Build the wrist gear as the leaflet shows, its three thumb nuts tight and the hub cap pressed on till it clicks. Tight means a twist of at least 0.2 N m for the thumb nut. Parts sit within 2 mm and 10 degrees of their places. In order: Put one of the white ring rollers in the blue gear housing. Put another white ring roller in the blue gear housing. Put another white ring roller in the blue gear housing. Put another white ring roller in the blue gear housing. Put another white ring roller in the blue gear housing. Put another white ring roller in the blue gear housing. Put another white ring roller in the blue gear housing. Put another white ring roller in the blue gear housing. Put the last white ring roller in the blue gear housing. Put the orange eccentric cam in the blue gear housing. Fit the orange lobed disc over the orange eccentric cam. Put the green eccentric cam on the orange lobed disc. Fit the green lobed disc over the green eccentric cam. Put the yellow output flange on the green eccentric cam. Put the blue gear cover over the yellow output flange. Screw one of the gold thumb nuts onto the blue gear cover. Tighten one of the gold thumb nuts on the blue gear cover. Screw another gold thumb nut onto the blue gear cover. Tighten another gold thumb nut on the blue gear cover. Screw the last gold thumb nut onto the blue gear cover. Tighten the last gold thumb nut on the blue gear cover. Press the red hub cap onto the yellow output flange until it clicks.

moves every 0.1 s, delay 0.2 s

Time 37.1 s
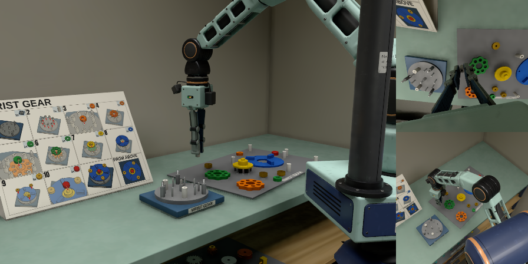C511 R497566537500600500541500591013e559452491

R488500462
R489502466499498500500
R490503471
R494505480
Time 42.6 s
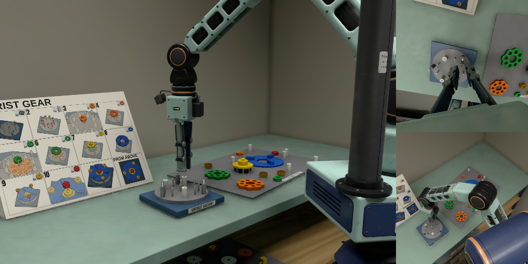C511 R490570512500600500535500594020e555449483

R500499500
hold
R500500500
R501500502500500500510
R504500507
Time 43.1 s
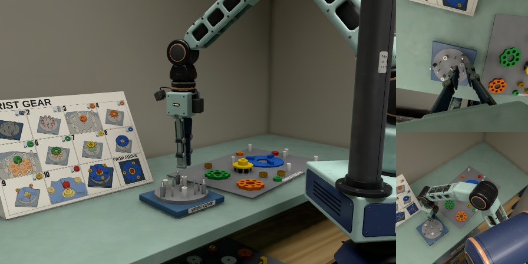C511 R490568512500600500535500594020e556448483

R509500516500499500500
R515500526
R519500534500499500500
R521500540500498500500
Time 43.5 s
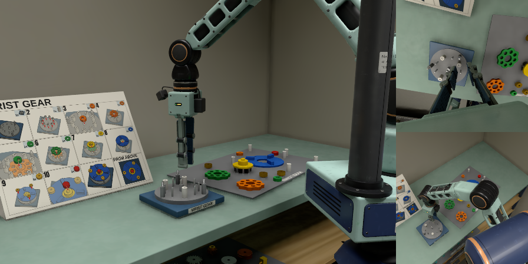C511 R492568517500600500535500594030e558449485

R521501540500498500500
R521502541500498500500
R520502540
R520500539500499500500
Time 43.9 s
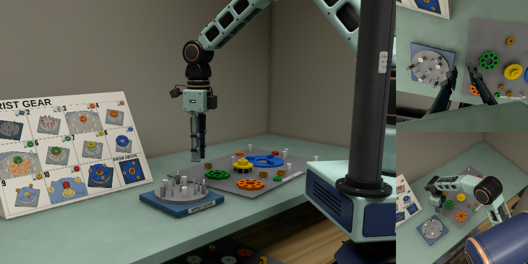C511 R501568532500600499533501595030e561450491

R521499539501498500500
R522500540501498500500
R522502541501498500500
R520504538
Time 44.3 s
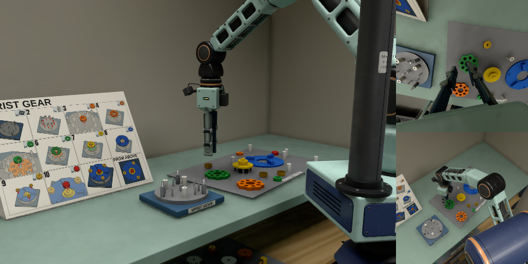C511 R511568552500600499530501596030e567455501

R519505536500499500500
R518507534500499500500
R518509533501499500500
R517510533501499500500
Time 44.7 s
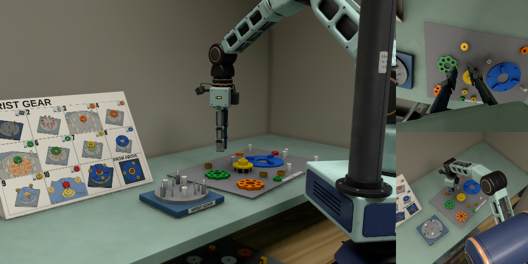C511 R520570569500600499528501596030e570462509

R516511530
R512511524500499500500
R508511516
R504513508
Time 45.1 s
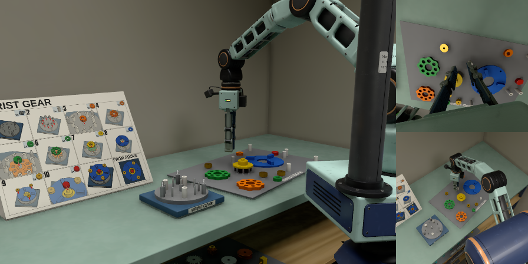C511 R527574581500600499526501596030e571468515

R502515503
R500514500501500500500
R500513499
R500509500
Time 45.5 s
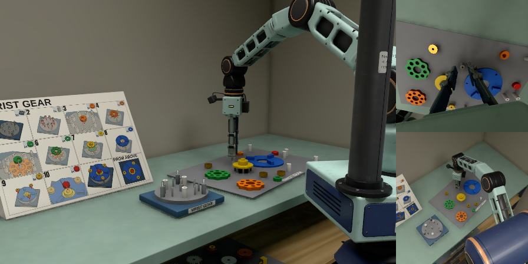C511 R529580586500600499526501597030e572474518

R501505501
hold
R500500500
hold
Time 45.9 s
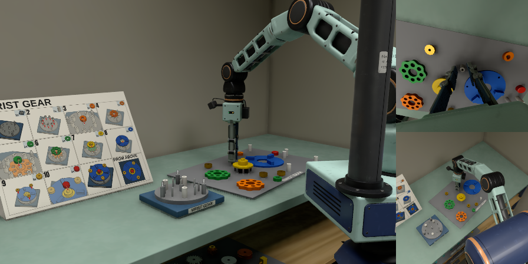C511 R529584586500600499526500597030e571475519

hold
R500500500500500500480
hold
hold
hold
